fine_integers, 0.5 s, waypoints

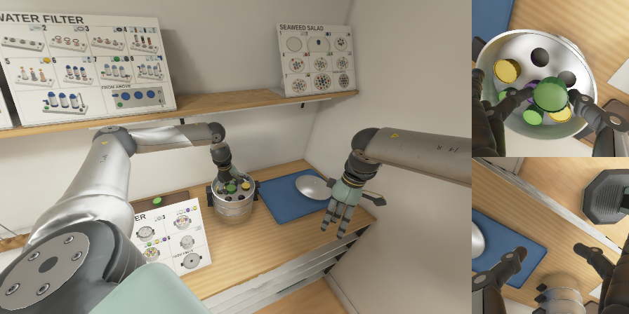R 619 -33 281, 0 0 -100, -100 -5 0, 62, tips 0 -41 145, 23 100 132, 0 39 146, -23 100 132. L 537 373 221, 20 -4 -98, -95 21 -21, 42, tips 0 31 145, 23 -87 140, 0 -29 146, -23 -88 140. Base. Head 36 35. Camera 128 54 773, 66 47 -58, 58 -81 0
61854,-3262,28093,-22734,21672,78,6160,0,-4060,14514,2303,9961,13186,0,3871,14624,-2303,9958,13188,53663,37335,22145,-18751,23419,-2457,4225,0,3131,14472,2303,-8748,13996,0,-2864,14624,-2303,-8831,14040,0,0,0,6212,6185

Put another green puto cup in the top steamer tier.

61815,-3246,28115,-22712,21674,103,6158,0,-4053,14523,2303,10247,12902,0,3873,14627,-2303,10247,12902,56136,34192,20254,-18315,23766,-2562,2757,0,2668,14442,2303,-8744,13996,0,-2282,14515,-2303,-9348,13635,-2,11,-1,6191,6190
